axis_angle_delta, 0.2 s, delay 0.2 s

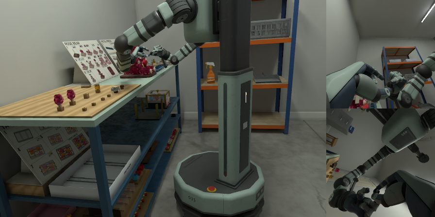R 471 9 937, 18 98 -7, -80 18 57, 3, tips 13 29 104, 13 52 105, 6 37 56, -8 35 50. L 478 38 942, -32 -93 -21, -49 35 -80, 13, tips 12 -21 104, 13 -58 105, 5 -36 62, -8 -34 55. Base. Camera -673 1115 1026, 67 -69 -28, -73 -68 -7

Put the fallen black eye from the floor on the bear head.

right position: 0.0 0.0 0.0; rotation: -0.41 -0.30 -0.86 0.2; gripper: 0.1; thumb: 0.0 0.6 -0.1; index: 0.1 -0.6 -0.2; middle: 0.0 0.0 0.0; ring: 0.0 0.0 0.0
left position: -0.1 -0.5 -0.1; gripper: 0.4; thumb: 0.1 -0.4 -0.1; index: 0.1 0.4 -0.1; middle: 0.0 0.0 -0.1; ring: 0.0 0.0 0.0
base: 0.0 0.0 0.0
